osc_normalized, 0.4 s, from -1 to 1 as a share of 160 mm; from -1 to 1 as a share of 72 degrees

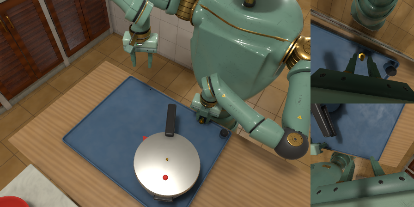R 400 -209 259, 0 0 -100, 54 -84 0, 46. L 318 45 39, 0 0 -100, -26 97 0, 30. Base. Camera 847 217 846, -46 -37 -80, -64 77 0

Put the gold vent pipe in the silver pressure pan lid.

[0.000, 0.000, 0.000, 0.000, 0.000, 0.000, 0.16, -0.001, 0.003, -0.029, 0.000, 0.000, 0.000, 0.45, 0.000, 0.000, 0.000]
